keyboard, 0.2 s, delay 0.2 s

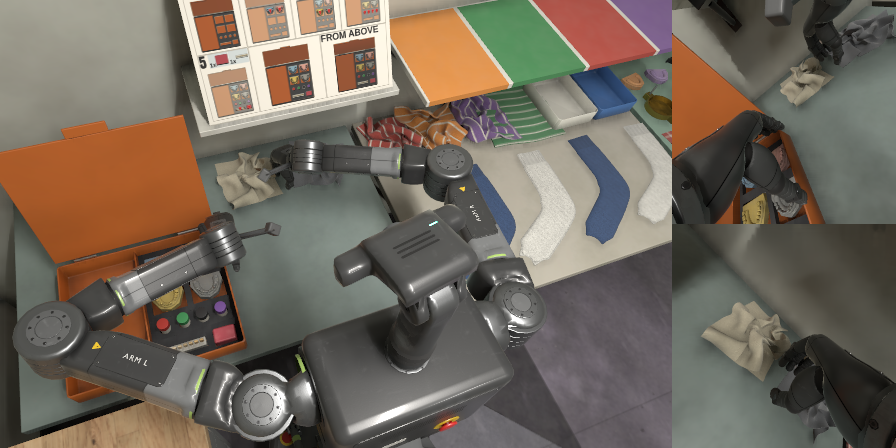R -68 1030 748, 1 100 -1, -50 1 86, 36, tips 15 22 124, 21 72 125, 4 73 125, -12 72 122, -28 74 109. L -178 990 524, 0 100 0, 34 0 -94, 96, tips 15 12 123, 21 -102 125, 4 -106 125, -12 -107 122, -28 -103 103. Base. Camera 1901, 6 86 51, 100 -7 0

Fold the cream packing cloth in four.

R> a5 f13 w6 q1 x22 thumb -1 -4 2 index 0 2 1 middle 0 0 1
